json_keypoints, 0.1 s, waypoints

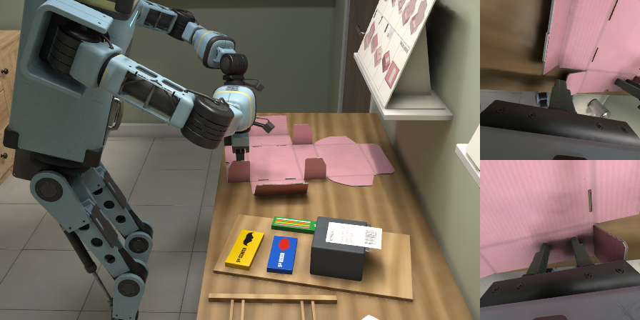R 409 -49 15, 0 0 -100, 0 -100 0, 44. L 407 188 34, 0 -37 -93, 0 -93 37, 0. Base. Camera 344 -1471 770, 4 89 -46, 100 -5 -1
{"right": {"points": [408.2, -48.9, 134.6, 408.6, -17.4, 14.6, 408.8, -80.9, 14.7]}, "left": {"points": [407.4, 232.3, 146.1, 407.2, 178.9, 38.1, 407.2, 197.5, 30.8]}, "base": [0.0, 0.0, 0.000]}

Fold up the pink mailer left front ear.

{"right": {"points": [407.9, -49.0, 118.7, 407.5, -17.3, -1.3, 408.2, -80.8, -1.3]}, "left": {"points": [408.5, 231.4, 149.6, 408.3, 168.6, 46.9, 408.2, 186.7, 37.8]}, "base": [-0.1, -0.2, 0.000]}
